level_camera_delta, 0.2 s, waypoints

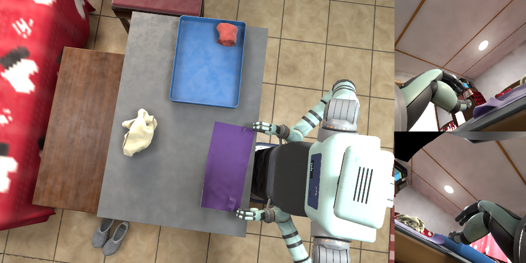R 259 1189 158, -95 27 12, -24 -94 22, 25, tips 12 20 105, 18 58 106, 3 58 105. L 180 1186 -208, -95 29 13, 30 94 15, 24, tips 13 -21 104, 18 -58 106, 3 -58 105. Base. Camera 2034, 0 99 12, 100 0 0

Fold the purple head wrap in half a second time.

R522488527510497496499t501500499i500500500m500501500 L517488468490503499501t500500500i500500500m500500500 B500500499
